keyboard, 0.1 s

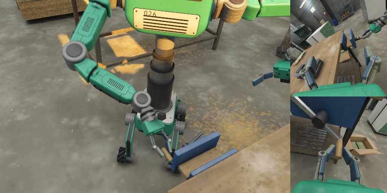R 105 729 501, 44 42 -80, -88 0 -48, 21. L 462 492 612, -67 21 -71, -63 35 70, 116. Camera 1463, 3 67 74, 100 -4 0

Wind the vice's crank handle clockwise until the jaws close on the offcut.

R> d13 f7 w7 x3
